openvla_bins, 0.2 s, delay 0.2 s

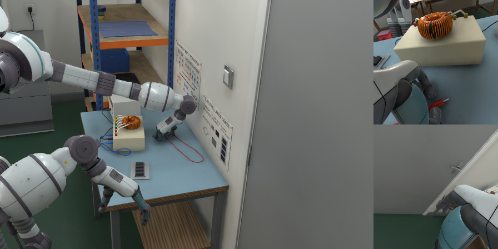R -195 273 1301, -4 88 48, 97 15 -19, 119, tips 21 -14 152, 30 130 154, 6 130 154. L -121 76 2293, -8 68 73, 84 -35 42, 11, tips 24 -36 133, 26 -80 135, 8 -54 93. Base. Camera 1974, 4 -88 -48

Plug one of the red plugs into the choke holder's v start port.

128 128 128 128 128 128 255 128 128 128 128 128 128 128 128 128 128 128 128 128 128 128 25 128 128 128 128 128 128 128 128 128 128 128 128
